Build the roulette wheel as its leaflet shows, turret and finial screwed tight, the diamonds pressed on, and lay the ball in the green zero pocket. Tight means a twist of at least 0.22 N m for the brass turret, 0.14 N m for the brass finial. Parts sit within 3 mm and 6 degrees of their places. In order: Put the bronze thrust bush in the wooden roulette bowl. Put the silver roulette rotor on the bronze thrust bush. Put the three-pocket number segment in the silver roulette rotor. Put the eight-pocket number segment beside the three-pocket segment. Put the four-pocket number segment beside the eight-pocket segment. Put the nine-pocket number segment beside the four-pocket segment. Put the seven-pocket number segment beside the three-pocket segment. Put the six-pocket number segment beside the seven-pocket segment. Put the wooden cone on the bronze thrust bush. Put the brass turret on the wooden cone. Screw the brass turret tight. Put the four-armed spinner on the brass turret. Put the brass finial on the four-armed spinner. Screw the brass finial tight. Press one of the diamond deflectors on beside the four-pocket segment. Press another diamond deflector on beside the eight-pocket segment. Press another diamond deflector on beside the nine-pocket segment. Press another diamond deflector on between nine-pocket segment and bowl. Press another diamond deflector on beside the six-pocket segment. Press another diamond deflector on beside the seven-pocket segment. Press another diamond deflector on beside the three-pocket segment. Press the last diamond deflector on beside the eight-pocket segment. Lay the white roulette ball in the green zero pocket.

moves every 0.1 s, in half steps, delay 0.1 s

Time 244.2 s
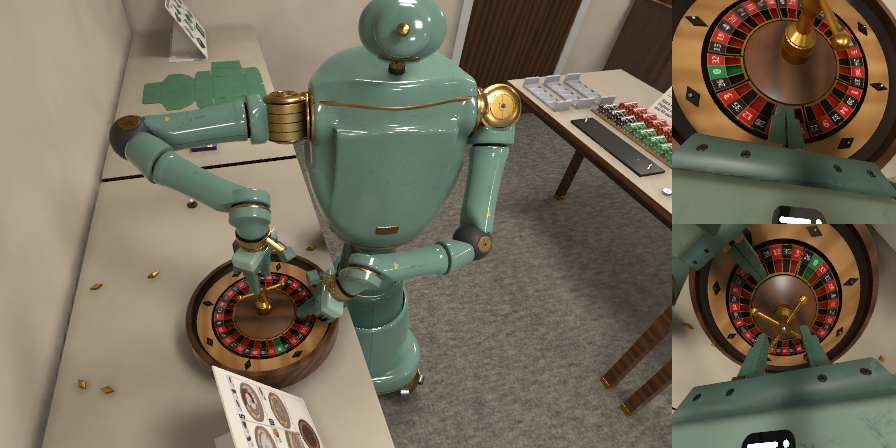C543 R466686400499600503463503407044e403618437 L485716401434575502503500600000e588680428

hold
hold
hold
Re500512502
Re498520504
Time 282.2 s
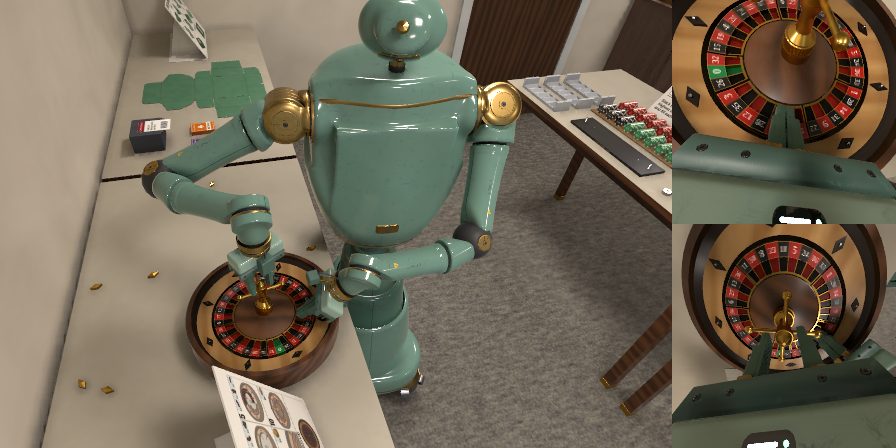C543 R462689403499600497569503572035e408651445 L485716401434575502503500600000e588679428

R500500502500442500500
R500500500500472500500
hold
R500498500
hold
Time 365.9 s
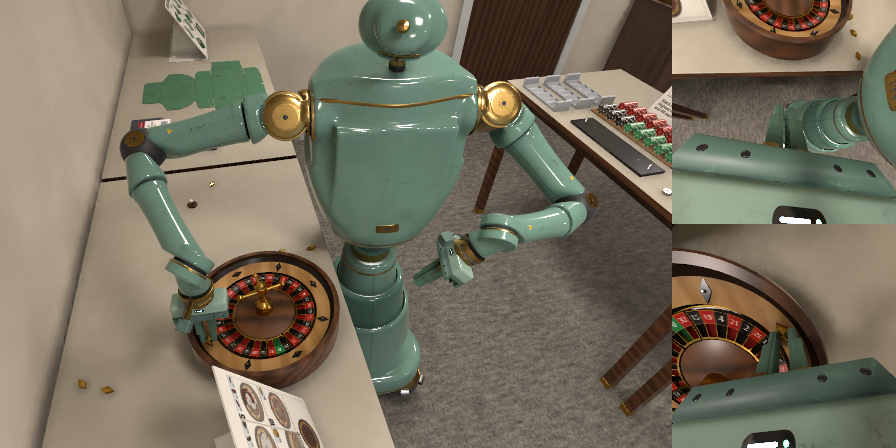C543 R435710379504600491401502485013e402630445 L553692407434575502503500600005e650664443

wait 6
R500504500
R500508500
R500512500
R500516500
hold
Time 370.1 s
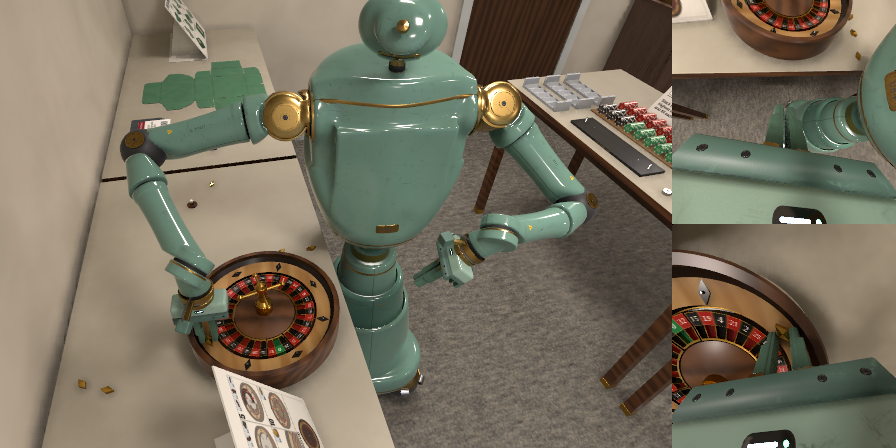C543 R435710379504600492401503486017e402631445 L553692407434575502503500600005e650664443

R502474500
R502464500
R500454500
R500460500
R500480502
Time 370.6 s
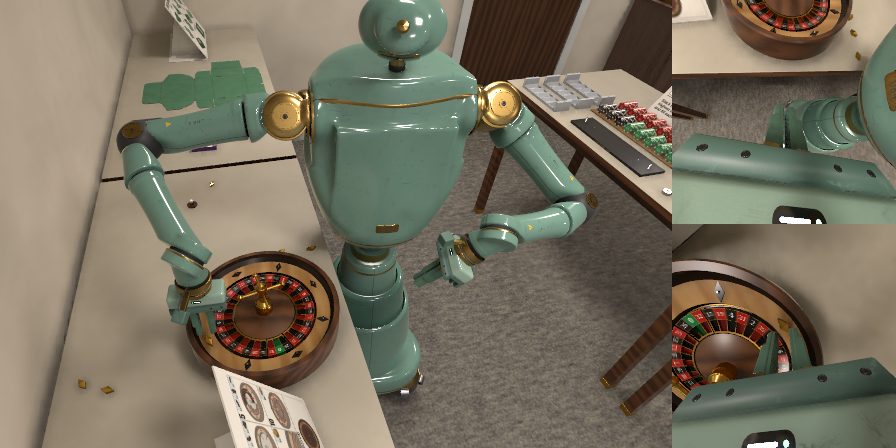C543 R435701379504600491401502486017e401627446 L553692407434575502503500600005e650664443

hold
hold
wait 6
R500500500 L500496502
L500492502e504488496
R500500500e502496498 L500486502e506476496
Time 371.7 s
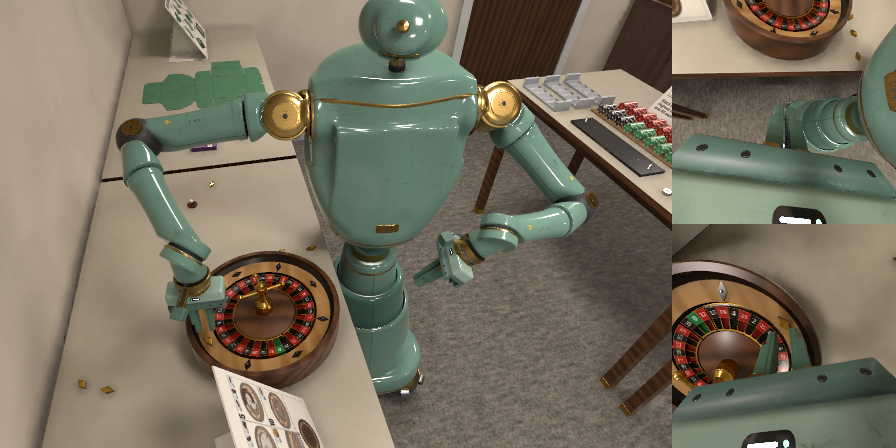C543 R435700379504600492401503486017e401625447 L553692407434575502503500600005e650664443

Re502492498 L500482500e504470498
R500500500e502492498 L502478500e504466498
Re504490498 L502472502e504462498
Re504490498 L500468500e502458500
Re506488498 L500464500e500456500
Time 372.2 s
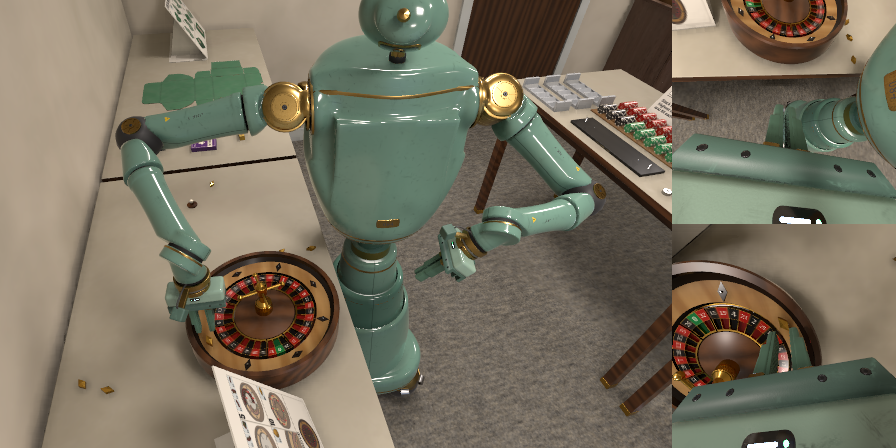C543 R435700379504600492401503486017e401624446 L553687408434575502503500600005e652656442

Re506486498 L500462502e502452500
Re506486496 L500460502e502452500
Re508486498 L500456500e500452500
Re508484498 L500456500e500450500
Re508484496 L500456500e502450500
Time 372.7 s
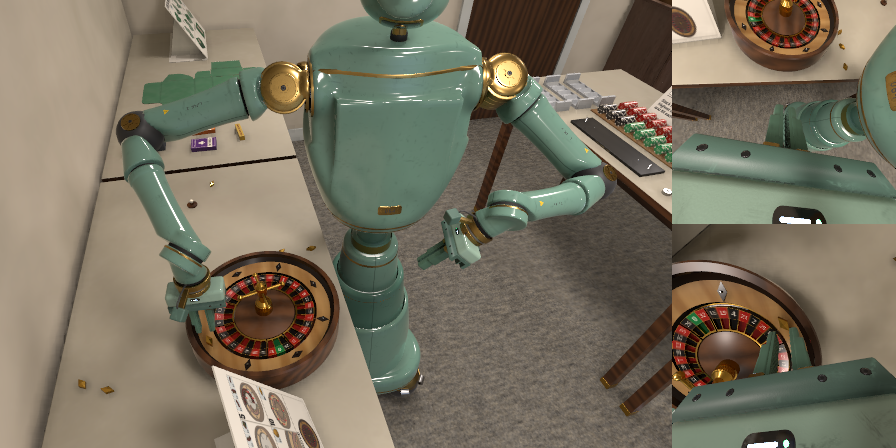C543 R435700379504600492401503486017e403620445 L553677408434575502503500600005e652643442

Re508484498 L500458500e502452500
Re510486499 L500458500e502452500
Re510484499 L500458500e500452502
Re512482499 L500462502e500454504
Re510484499 L500466502e500456502
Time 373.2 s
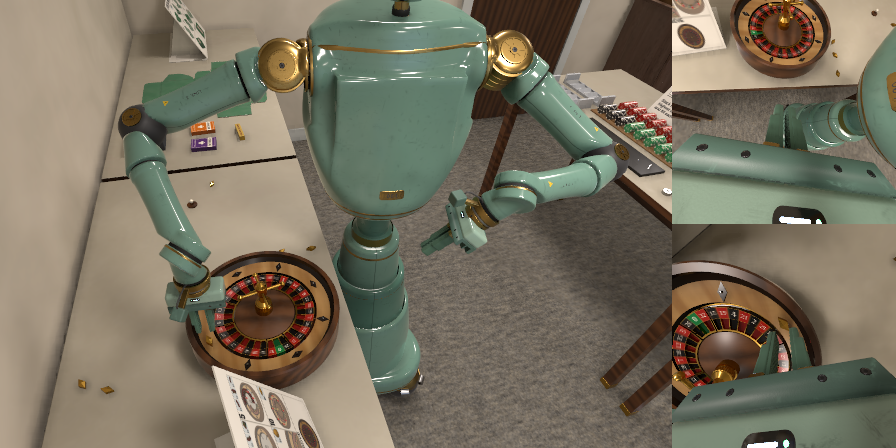C543 R435700379504600492401503486017e406616445 L553664407434575502503500600005e652630442

Re510486499 L500470500e500462500
R500498500e508488498 L502472500e502468500
Re506490500 L500476500e502474500
Re504492500 L500482500e500480500
R502496502 L500486500
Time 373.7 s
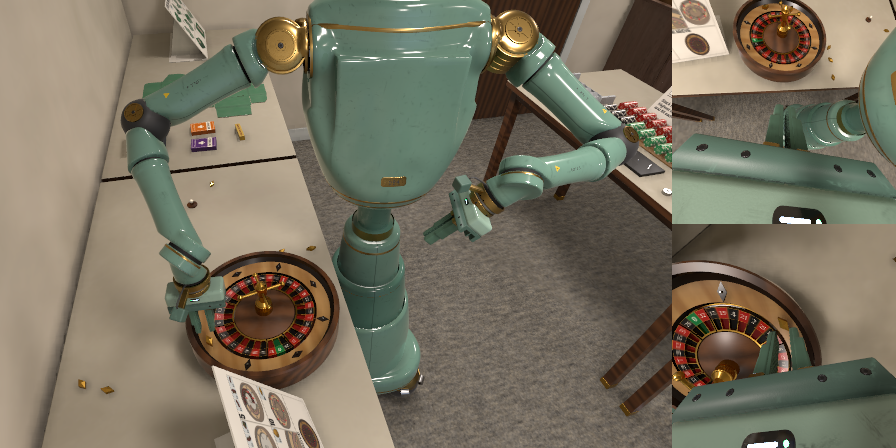C543 R435700379504600492401503486017e408613444 L553657408434575502503500600005e652620442

hold
R500498500
hold
hold
hold
R493498512500500500508
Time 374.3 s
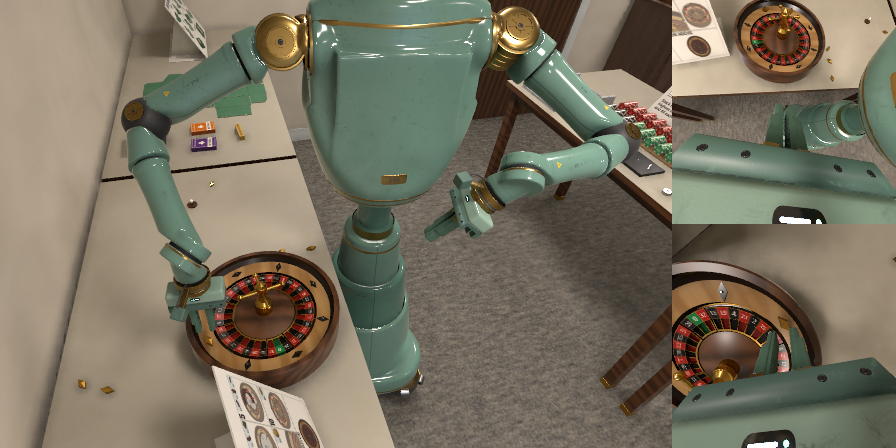C543 R435700379504600492401503486017e409612444 L553655407434575502503500600005e652618442

R485496525502500500500
R473496545504498500500
R463496560506498500500
R454494575508498500500
R449492583510498501500
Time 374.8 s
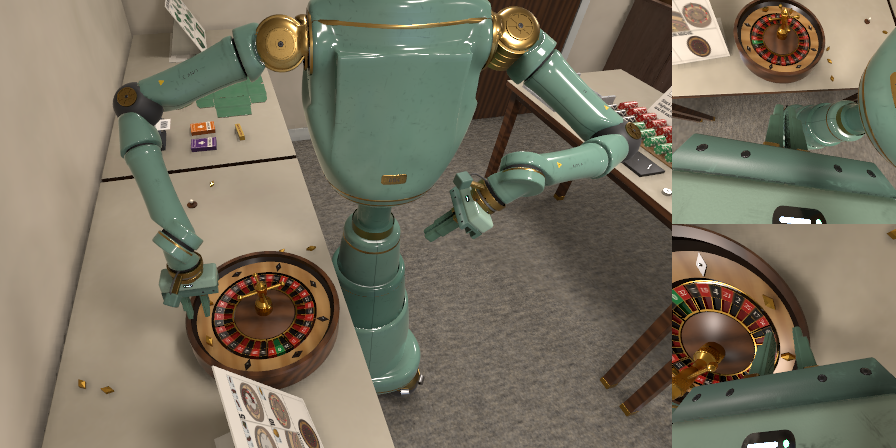C543 R429699390503600495401503485025e405606448 L553655407434575502503500600005e652618442

R449494587510498501500
R449496589508498500500
R457496592
R465500594504498500500
R468502596
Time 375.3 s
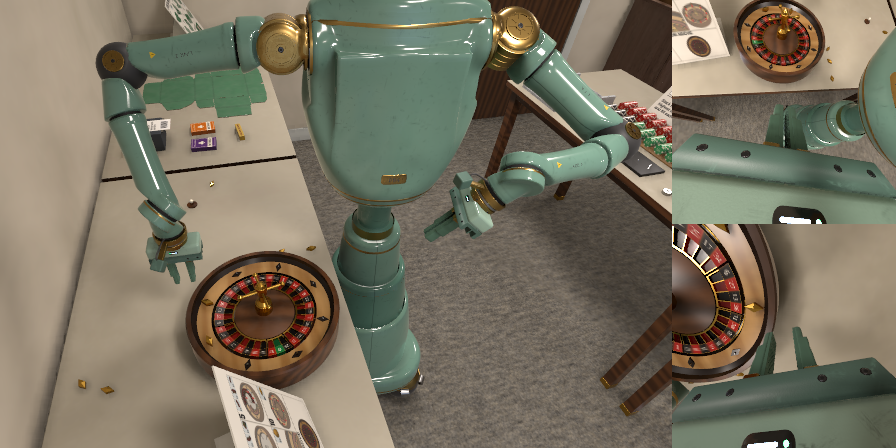C543 R416698414503600501401503483025e399590456 L553655407434575502503500600005e652618442

R470502596500498500500
R472502599500498500500
R472504597
R472504597
R472504597500498500500
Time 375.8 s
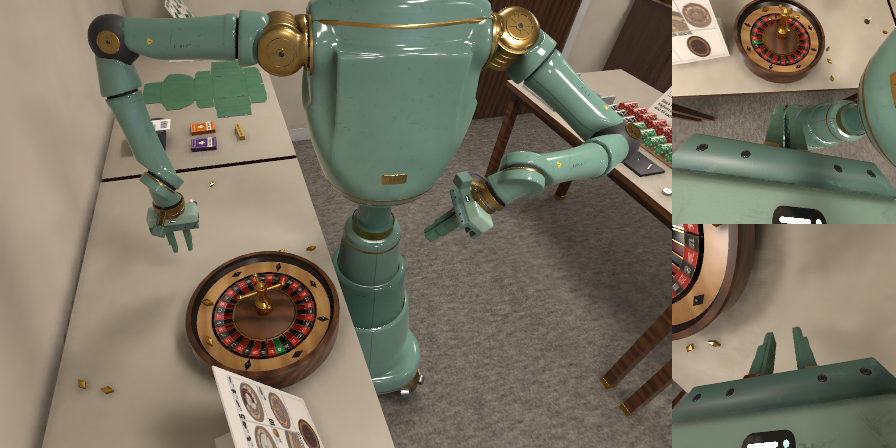C543 R409699437502600502402503482025e399578459 L553655407434575502503500600005e652618442

R471502594
R473502595500498500500
R476504597
R480506597500498500500e497506550
R491506584
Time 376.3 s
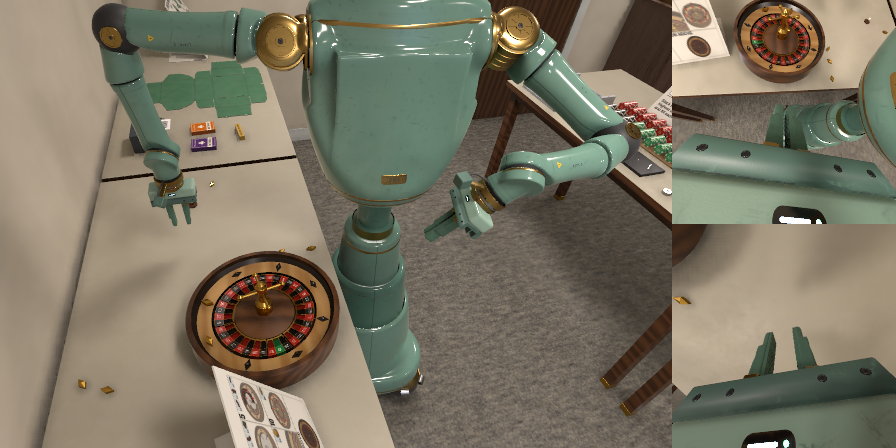C543 R401701465503600501402503481025e398576467 L553655407434575502503500600005e652618442

R498506564502498500500
R503506552e501508518
R501504552502498502500e499512490 Le502496498
R500506564
R504508578
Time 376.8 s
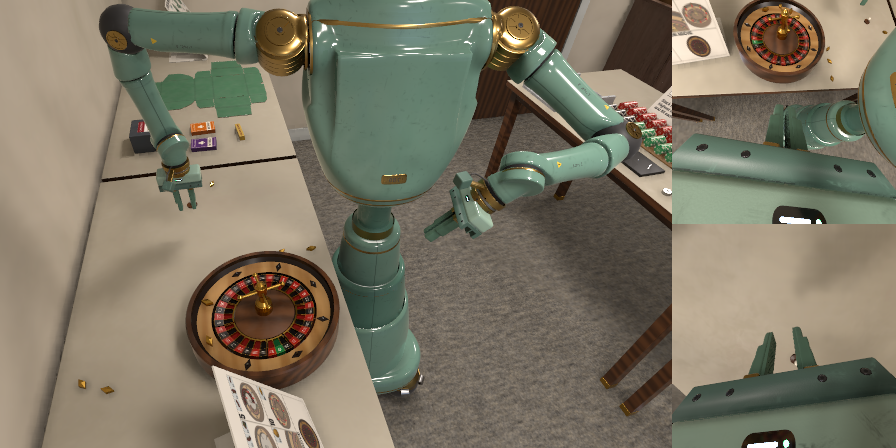C543 R401702482501600502402502479025e398578474 L553655407434575502503500600005e652618442

R509510591500500498500
R508508599500500498500
R508510601500498500500e511584483
R508512599e514582509
R506512597e516572529
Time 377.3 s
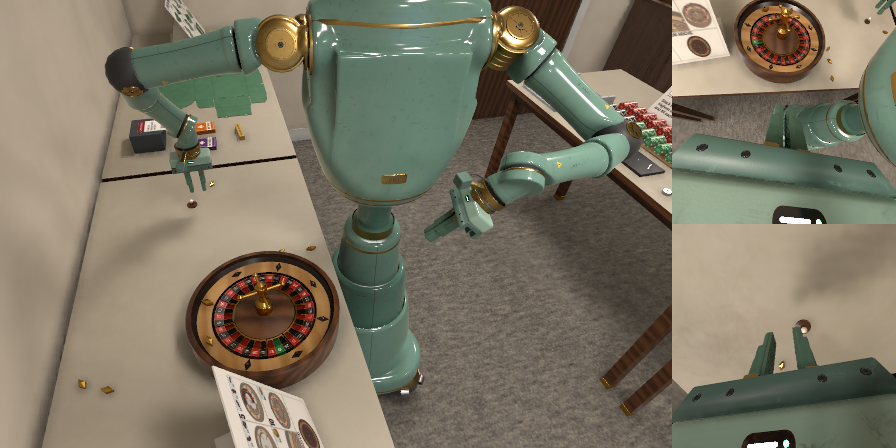C543 R403705504503600502403503478025e399595463 L553655407434575502503500600005e652618442

R505512592e515558545
R503518582500498500500e513538561
R500520570e510518571
R497518558e508504569
R497520546e509500561
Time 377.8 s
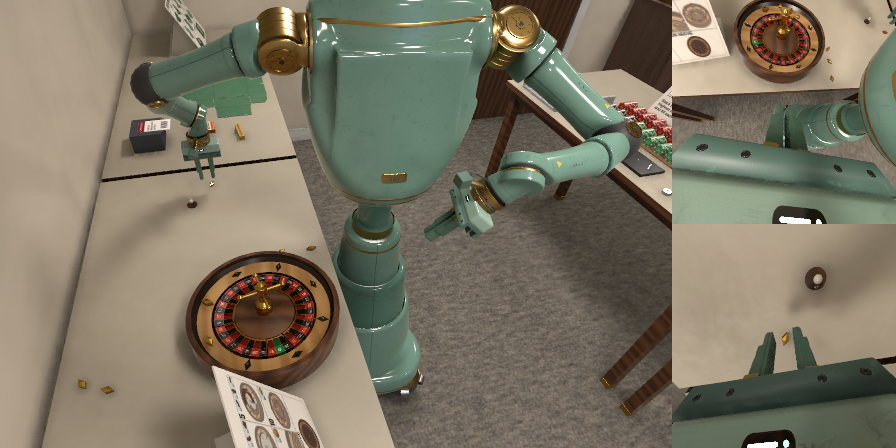C543 R404710529503600501403503477025e403609476 L553655407434575502503500600005e652618442

R498516534e507498548
R497510522e506496536
R497506512
hold
hold
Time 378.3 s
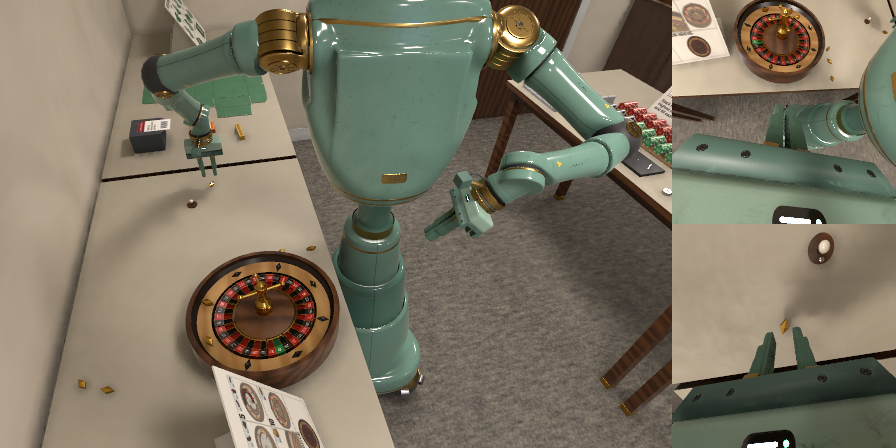C543 R404714536503600502403503477025e405609488 L553655408434575502503500600005e652618442

hold
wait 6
R500506500
R500516500e505504512
R500526500502502500500e509506521
R500532500e510508527
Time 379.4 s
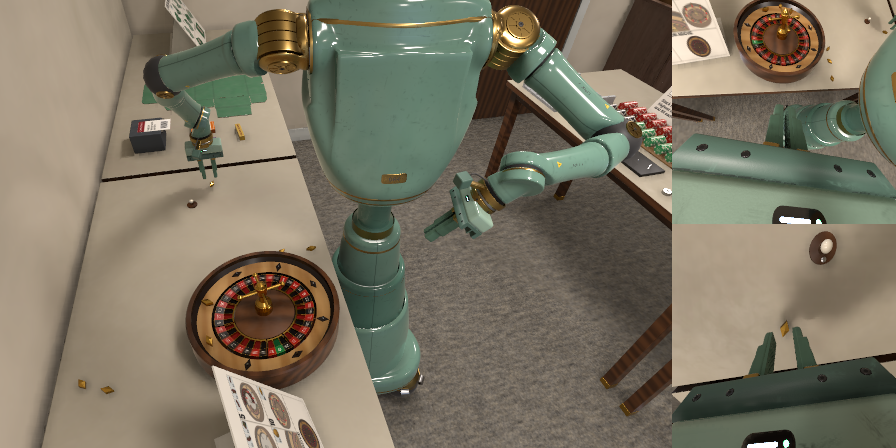C543 R403716535503600502403503477025e406609489 L553655407434575502503500600005e652618442

R504534498500500500500e514506535
R502528500e514500539
R500518502e512496537
R498512500500500502500e508494529
R498506500
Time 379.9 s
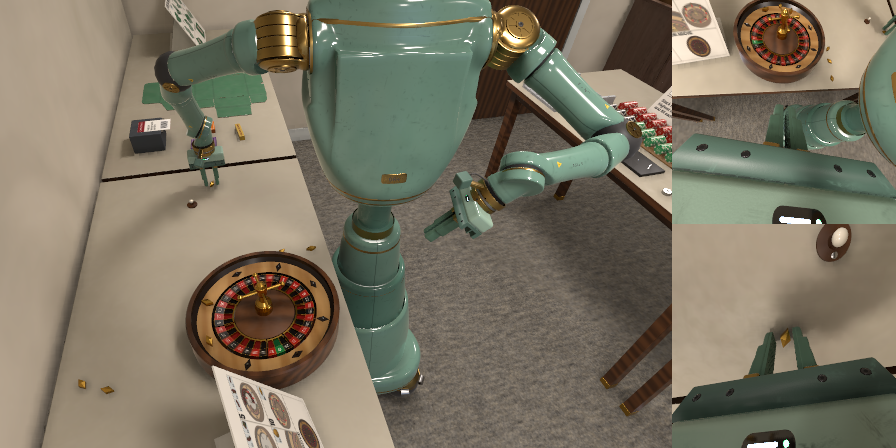C543 R404723535503600502403503477025e409610498 L553655408434575502503500600005e652618442

hold
hold
hold
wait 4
R500500500500500500475
hold
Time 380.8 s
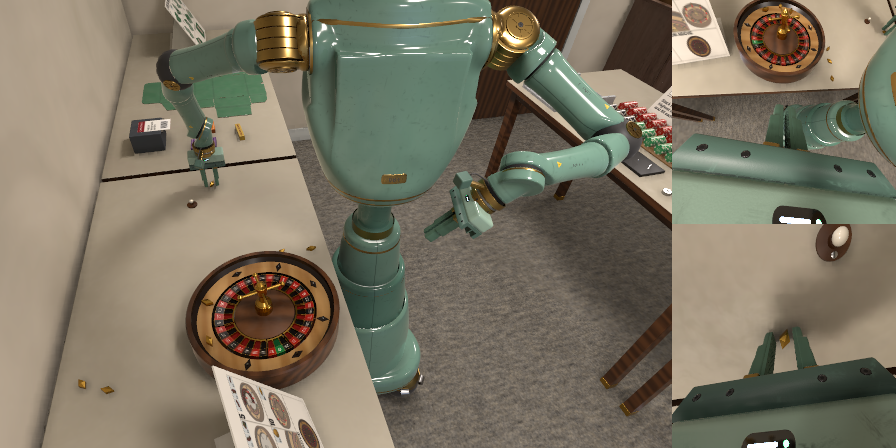C543 R404724535502600502403502477022e410610500 L553655408434575502503500600005e652618442

hold
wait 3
R500486500
R500472500
R500452498e478468473
R500438492e471464454
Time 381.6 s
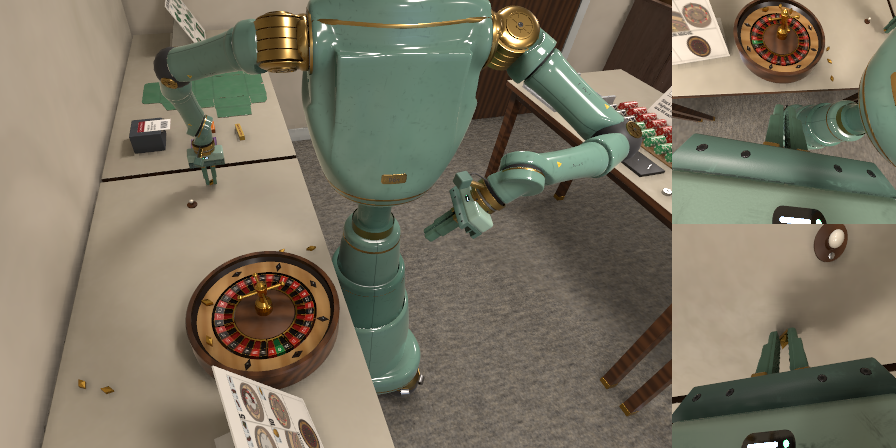C543 R404721535502600502403502477013e408607499 L553655408434575502503500600005e652618442

R504444466500502498500e469464438
R510462436500506498500e472470426
R509474420500506500500
R509480414500506500500e482472429
R511482412500506498500
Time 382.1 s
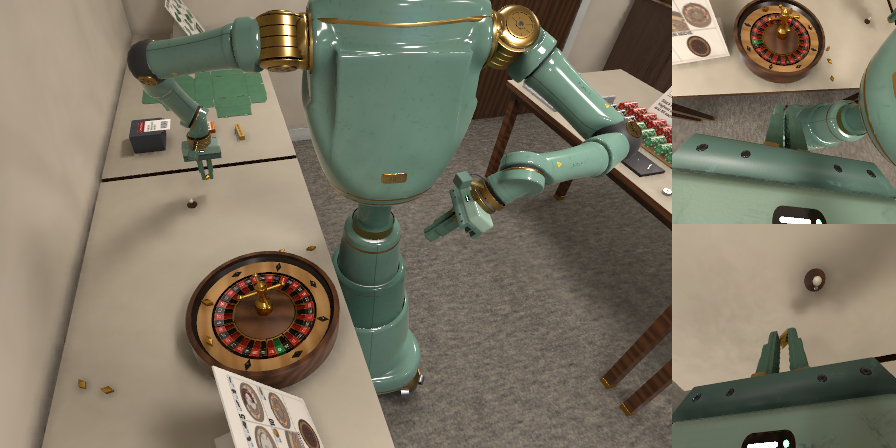C543 R405709524502600503402502480013e401598483 L553655407434575502503500600005e652618442

R511482412500506498500
R509482416498506498500
R509484416498508500500
R513486417500510500500
R517486417500510498500
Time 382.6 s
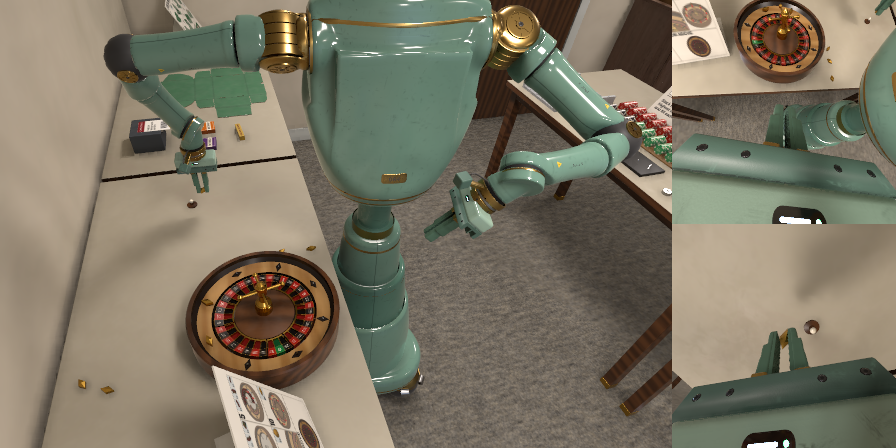C543 R407704500502600502401503487013e398589467 L553655407434575502503500600005e652618442

R523488417500514498500
R531492420500518500500
R535494422498522500500
R535492420498522500500
R535492418500520500500
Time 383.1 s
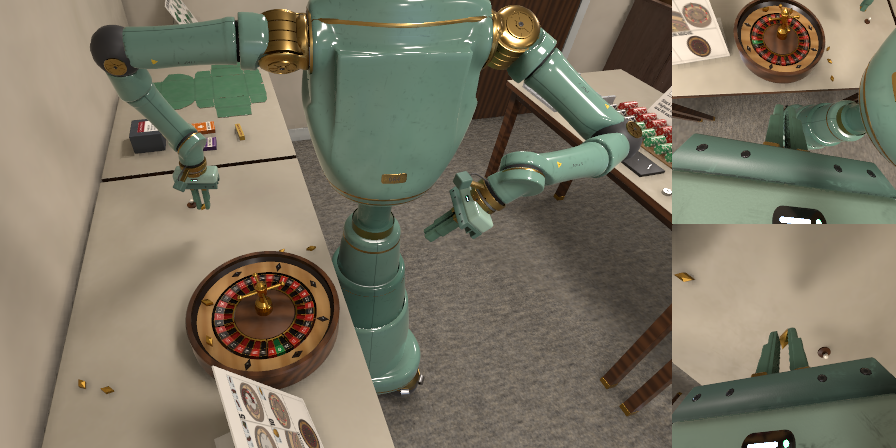C543 R413701478503600502400503502013e399582457 L553655407434575502503500600005e652618442

R535492418500520500500
R533492418500522500500
R533494418500522498500
R537496422498520498500
R540498424498520500500
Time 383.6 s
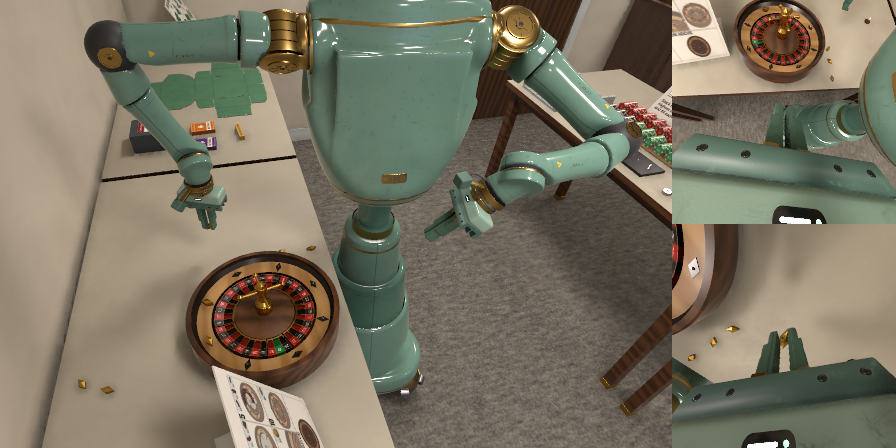C543 R421699458503600502402503519013e400578451 L553655407434575502503500600005e652618442

R546500429500522500500
R552500431500520500500e492540534
R552502433500520500500
R550504437500518500500
R541506446500516500500
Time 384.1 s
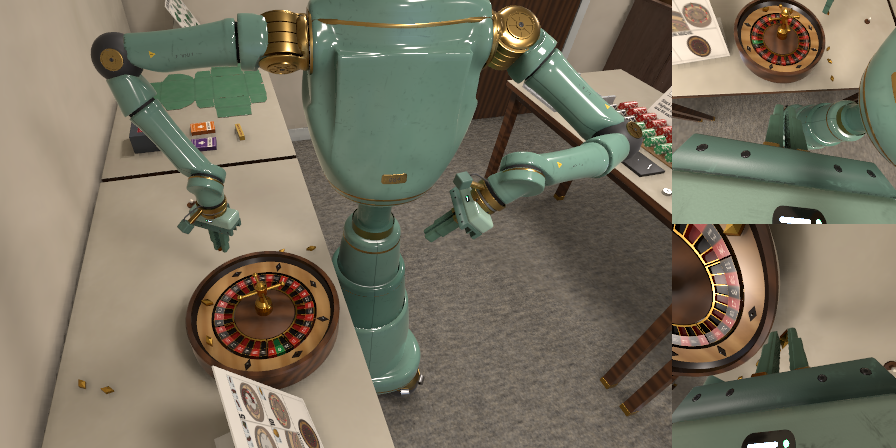C543 R434699436503600500408503539013e399587457 L553655407434575502503500600005e652618442

R533512456500514500500
R522522473e518574537
R511530489498502500500
R502528498
R500520502
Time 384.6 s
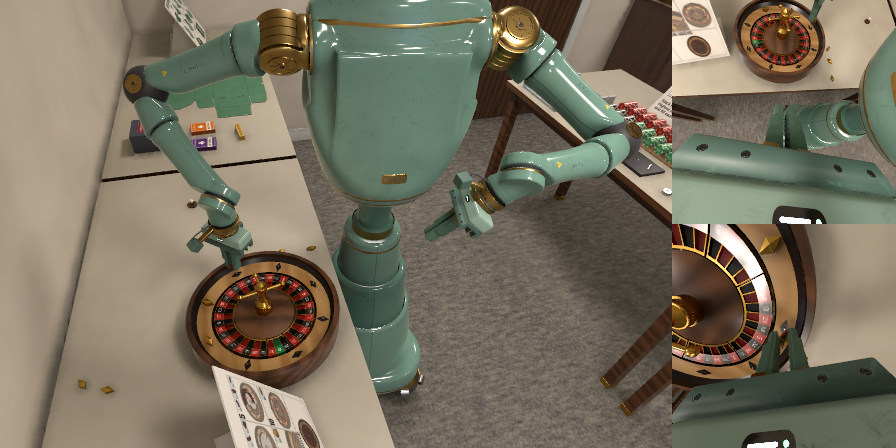C543 R441704426504600500412503547013e402608470 L553655407434575502503500600005e652618442

R502510502
hold
hold
hold
hold
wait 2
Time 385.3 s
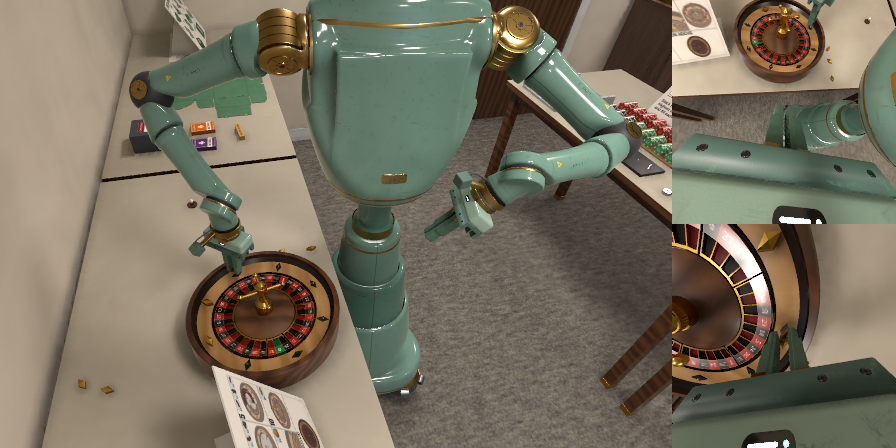C543 R441707427504600500412503547013e403611472 L553655407434575502503500600005e652618442

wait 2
R500502500502500500500
R500506500
R500510500502502502500
R500510500
R500508500500500500500
R500508502
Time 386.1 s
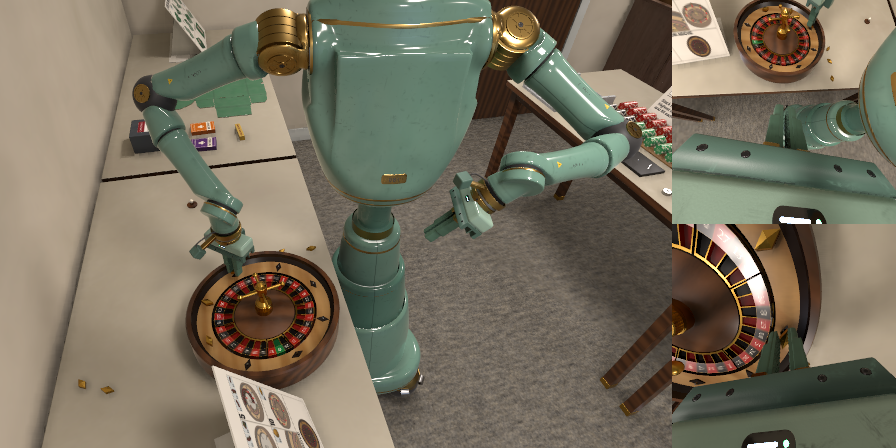C543 R441709426503600501412502548013e405613472 L553655407434575502503500600005e652618442

R500508502
R500506500
hold
hold
hold
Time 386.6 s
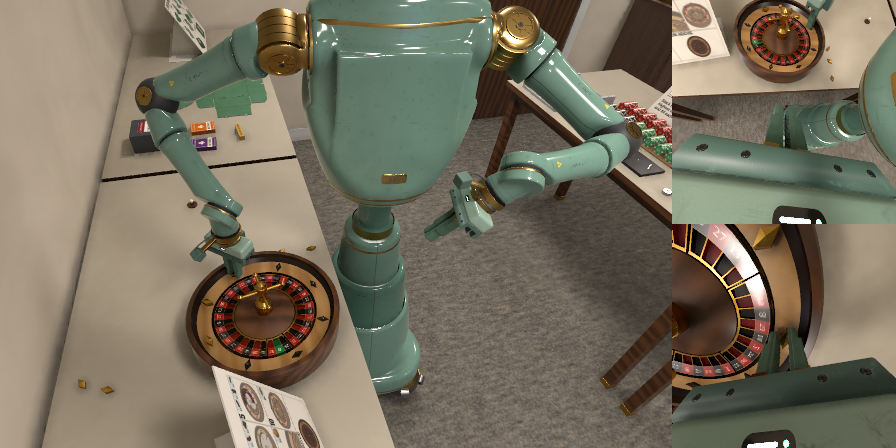C543 R441710427503600501412502548013e405615473 L553655407434575502503500600005e652618442

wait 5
R500504500
R500506500
R500508500
R500510502
hold
hold
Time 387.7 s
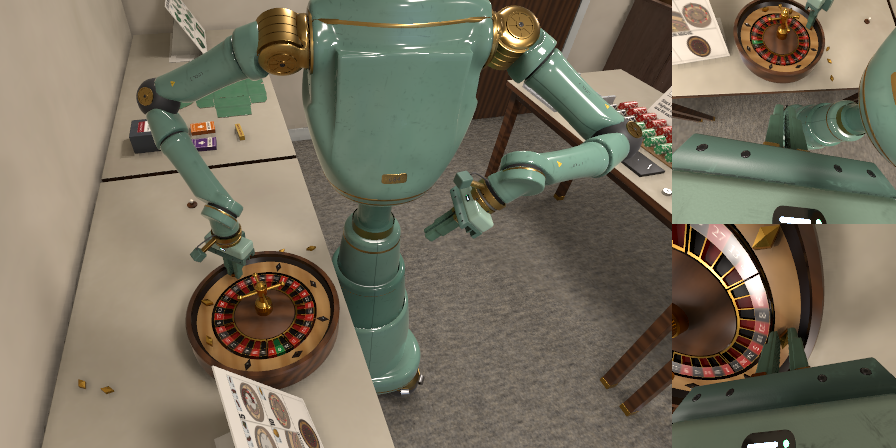C543 R441711427503600501412502548013e406615473 L553655408434575502503500600005e652618442

R500508502
R500504502
hold
R500500502
R500500502500504500500
R500500502500506500500
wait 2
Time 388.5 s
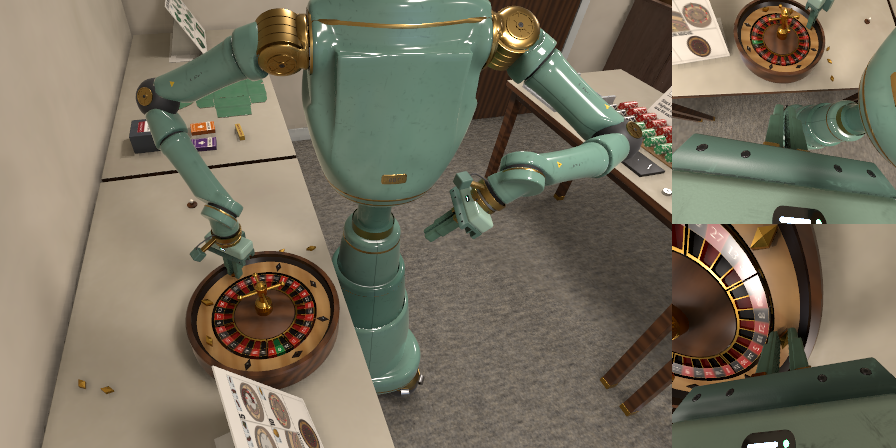C543 R441711427503600501413502550013e405615473 L553655407434575502503500600005e652618442

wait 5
R500504500500498500500
R500508500500494500500
R500512500
R500516500
hold
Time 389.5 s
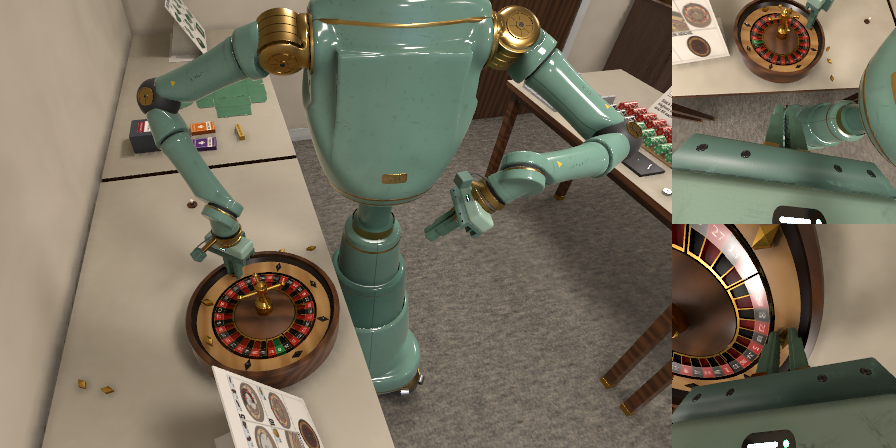C543 R441711427503600501412502548013e406615473 L553655408434575502503500600005e652618442

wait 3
R500512500
R500510502
R500508500
R500506500
R500504500
R500502500
R500502500500504500500
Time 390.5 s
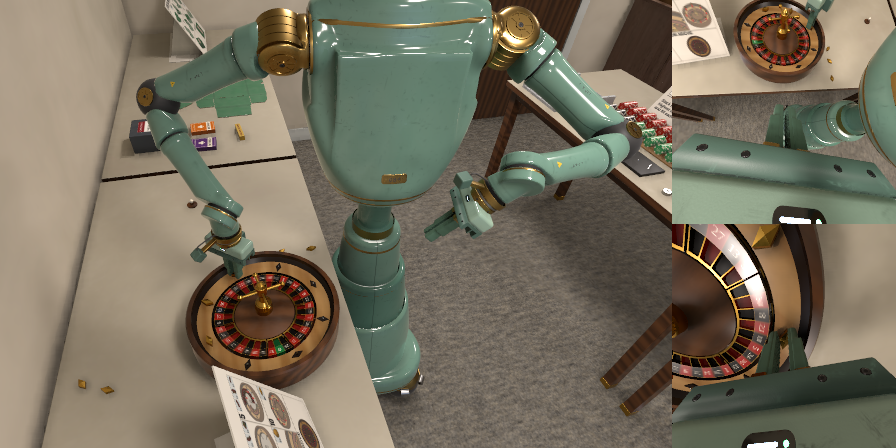C543 R441711427503600501412502548013e406615473 L553655408434575502503500600005e652618442

R500502500500506500500
hold
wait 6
R500498500
R500494502498498500500
R500484500498496500500
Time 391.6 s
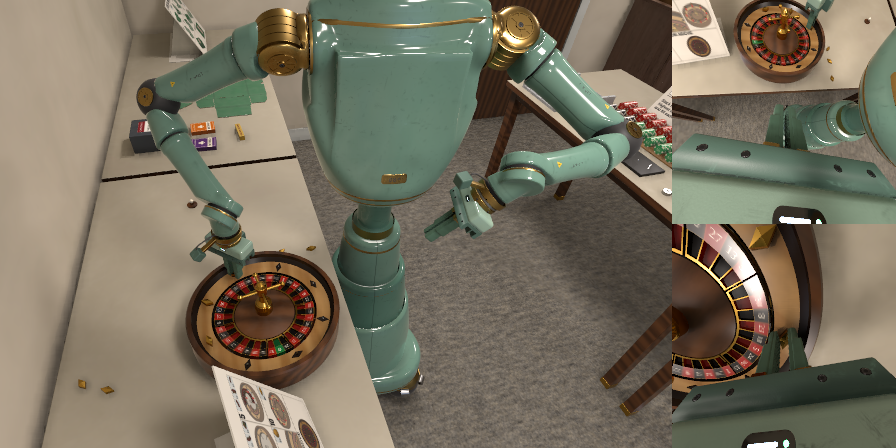C543 R441711427503600501413502550013e406615473 L553655407434575502503500600005e652618442

R500478500500496500500
R502472500
R500472500
R500482500
R500496500
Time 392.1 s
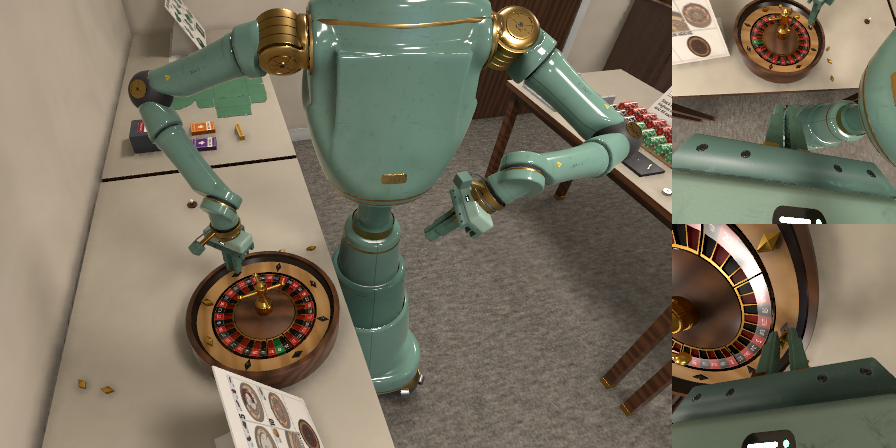C543 R441705427503600500412502548013e403609471 L553655407434575502503500600005e652618442

R500510500
R500520500
R500520500
R500514500
R500508502
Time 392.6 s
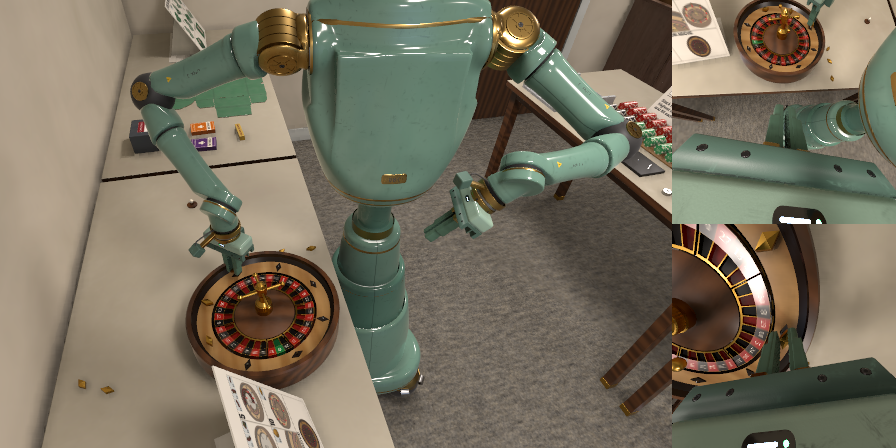C543 R441708427503600501412502548013e404612472 L553655407434575502503500600005e652618442

hold
hold
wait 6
R502502498
R502502498498498500500
R502504500
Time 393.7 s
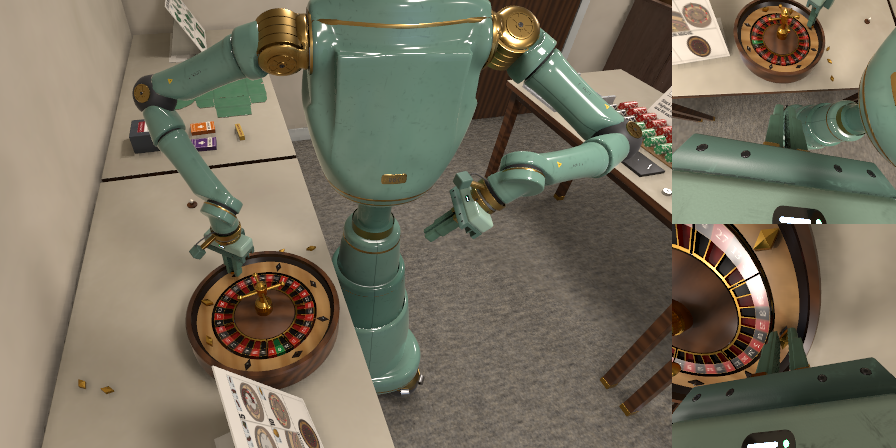C543 R441709427503600500412502548013e405613472 L553655407434575502503500600005e652618442

R500504502
R500504500
R500504500
hold
R500502500
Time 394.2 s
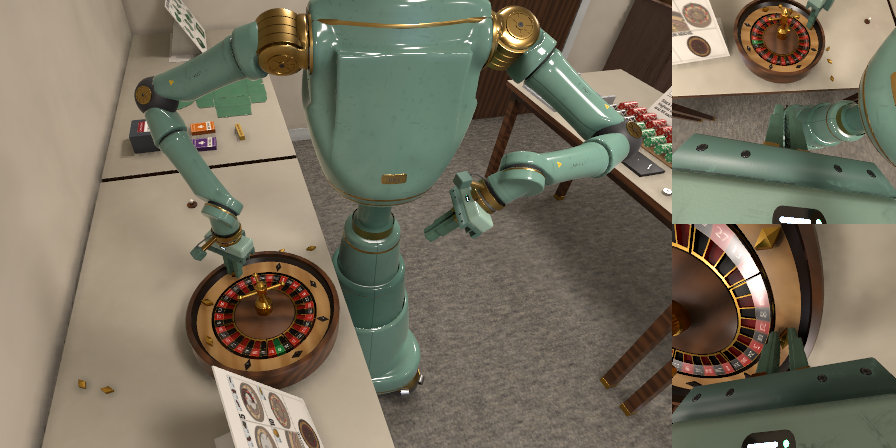C543 R441710427503600500412503547013e405614473 L553655407434575502503500600005e652618442

R500504500
hold
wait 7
R500504500
R500506500
R502510500
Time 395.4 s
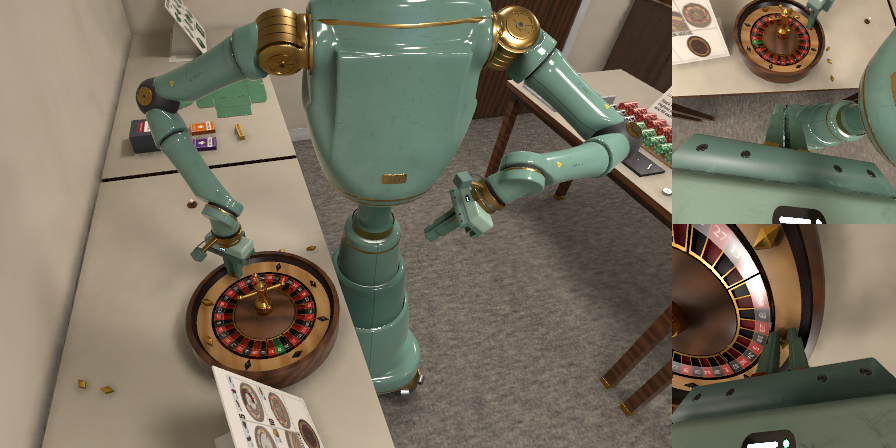C543 R441711427503600500412503547013e405615473 L553655408434575502503500600005e652618442

R502512500
R502514500
hold
R502512500
R502510500
R502508500
R502506500500500498500
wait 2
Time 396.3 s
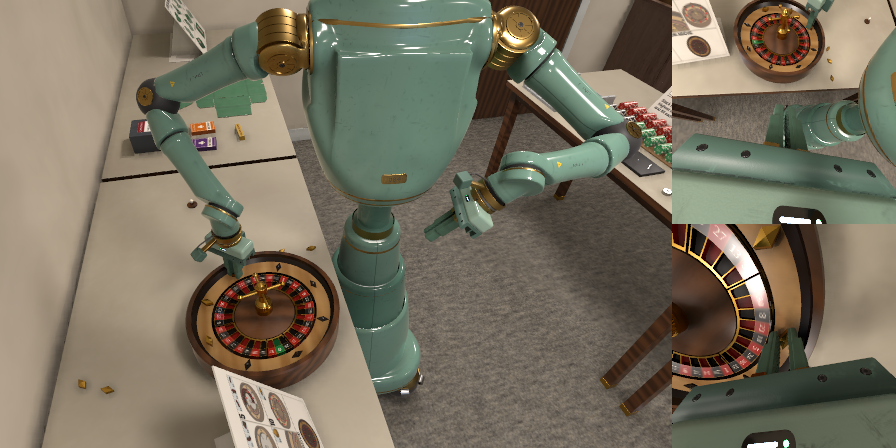C543 R441711427503600500412502547013e405615473 L553655408434575502503500600005e652618442

hold
hold
hold
hold
hold
R502506500500504498500
R502506500500506498500
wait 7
R502506500500502500514
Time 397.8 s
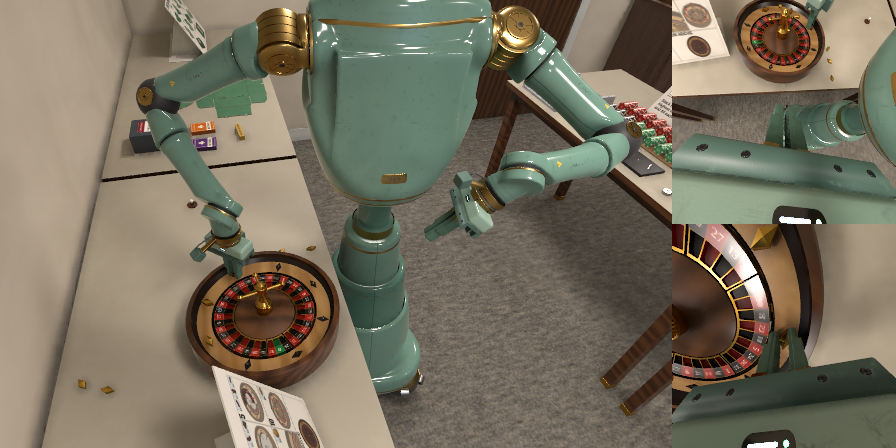C543 R441711427503600500413503549012e405615473 L553655408434575502503500600005e652618442

R502504500500502500504
hold
hold
hold
hold
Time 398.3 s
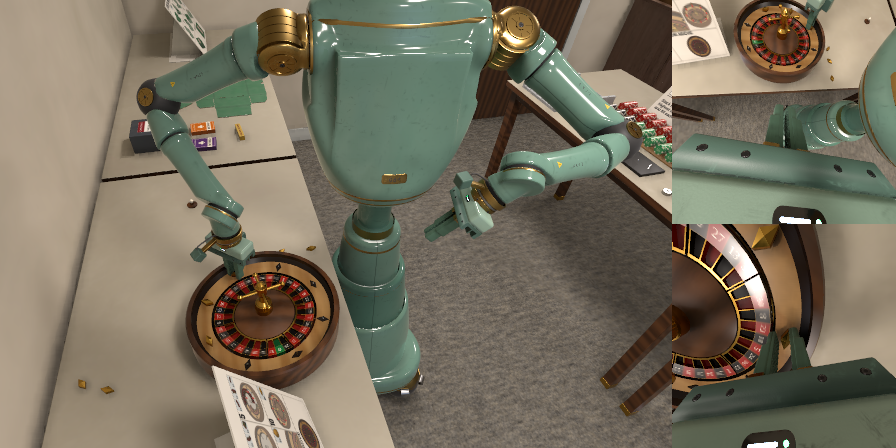C543 R441711426503600500413503550016e406615473 L553655408434575502503500600005e652618442

R500500502
R498496502
R500490502
R500482500
R500474500
R500468500
